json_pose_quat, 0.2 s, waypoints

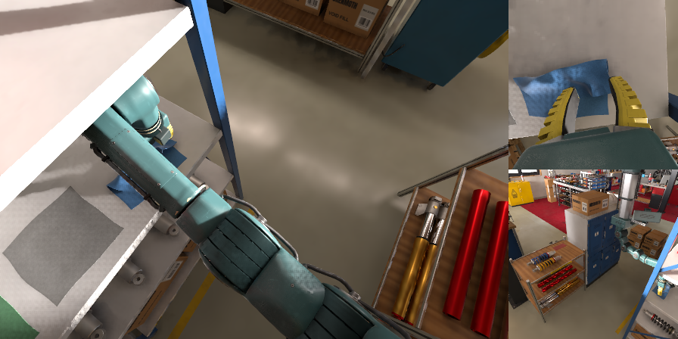R 586 -153 976, 25 1 -97, 1 -100 -1, 54. Base. Camera 229 -48 1492, 18 -31 -93, -86 -51 0
{"arm": {"position": [0.586, -0.153, 0.976], "rotation": [0.006, -0.992, -0.005, -0.125], "gripper": 0.054}, "base": [0.000, 0.000, 0.000]}

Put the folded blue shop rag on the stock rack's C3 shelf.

{"arm": {"position": [0.585, -0.153, 0.973], "rotation": [0.002, -0.994, -0.031, -0.104], "gripper": 0.057}}
